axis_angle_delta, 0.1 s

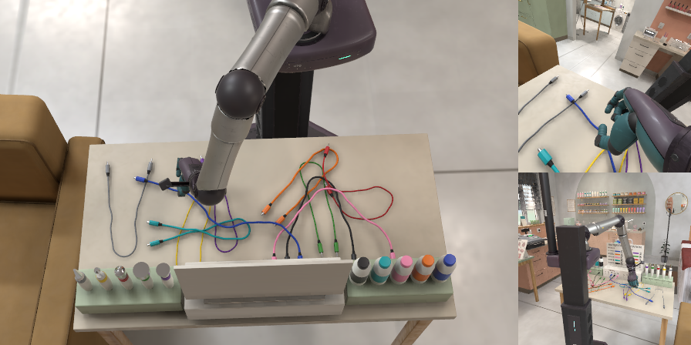R 251 -380 877, -7 -37 -93, -99 11 3, 12, tips 17 28 107, 17 66 108, 7 43 74, -10 41 66, -22 39 59. Base. Camera 1097 -319 2581, -44 8 -90, 22 98 -1

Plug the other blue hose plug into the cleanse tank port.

position: -4.6 -5.1 -2.3; rotation: -0.02 -0.08 -1.00 15.3; gripper: 1.2; thumb: 0.0 0.0 0.0; index: 0.0 0.0 0.0; middle: 0.0 0.0 0.0; ring: 0.0 0.0 0.0; little: 0.0 0.0 0.0
